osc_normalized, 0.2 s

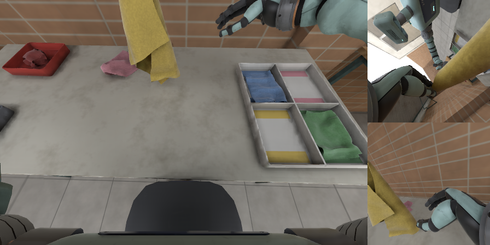R 539 -95 288, -1 85 -52, 100 1 -1, 35, tips 13 16 105, 17 63 106, 3 63 105. L 560 101 473, 55 -79 -26, 82 57 0, 0, tips 12 -34 106, 18 -44 106, 3 -35 104. Base. Head 0 49. Camera 192 0 449, 46 0 -89, 0 -100 0

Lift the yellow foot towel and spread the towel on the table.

[0.000, 0.146, -0.038, 0.157, 0.001, 0.017, 0.23, 0.000, 0.009, 0.000, 0.000, -0.006, 0.000, 0.000, -0.009, 0.000, 0.002, 0.001, -0.001, 0.000, 0.000, 0.000, 1.00, 0.000, 0.000, 0.000, 0.000, 0.000, 0.000, 0.000, 0.000, 0.000, 0.000, 0.000, 0.000, 0.000, 0.000]
